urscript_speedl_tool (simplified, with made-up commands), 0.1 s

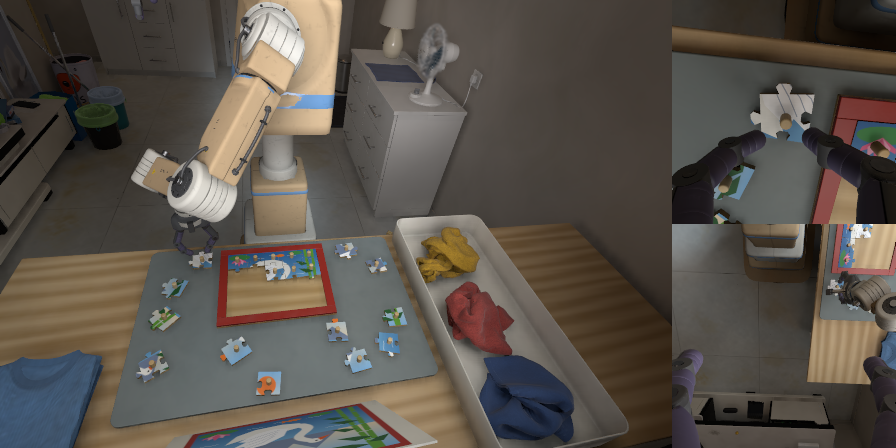R -390 189 858, 0 100 0, 19 0 -98, 126, tips 0 -74 146, 0 74 147. L -313 737 652, 1 100 0, 94 -1 33, 29, tips 0 23 146, 0 -22 146. Base. Camera 805, 7 68 73, 100 -10 0

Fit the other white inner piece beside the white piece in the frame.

right: speedl(in_tool([0.000, 0.000, 0.000, 0.00, 0.00, 0.00]), a=5)
right: rq_move(0)
right: set_thumb([0.000, 0.000, 0.000])
right: set_index([0.000, 0.000, 0.000])
left: speedl(in_tool([0.006, 0.006, 0.049, 0.00, 0.00, 0.00]), a=5)
left: rq_move(198)
left: set_thumb([0.000, 0.000, 0.000])
left: set_index([0.000, 0.000, 0.000])
set_base([0.000, 0.000, 0.00])
